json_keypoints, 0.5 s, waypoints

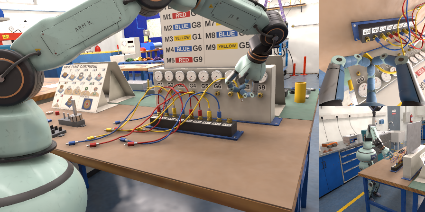R 566 -325 976, 36 47 -80, 39 71 59, 7, tips 0 -13 128, 10 3 132, -10 3 132. Base. Camera -315 -592 1179, 80 55 -25, 55 -83 -9
{"arm": {"points": [521.9, -381.6, 1073.0, 560.3, -334.8, 968.6, 570.7, -315.8, 984.4], "thumb": [0.0, -13.2, 128.2], "index": [10.4, 3.4, 131.9], "middle": [-9.7, 3.1, 132.0]}, "base": [0.0, 0.0, 0.000]}

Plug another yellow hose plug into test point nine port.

{"arm": {"points": [529.3, -358.2, 1009.7, 584.1, -291.5, 925.7, 592.3, -281.8, 941.2], "thumb": [0.0, -13.2, 129.0], "index": [2.0, 1.2, 125.9], "middle": [-1.1, 0.4, 125.8]}}
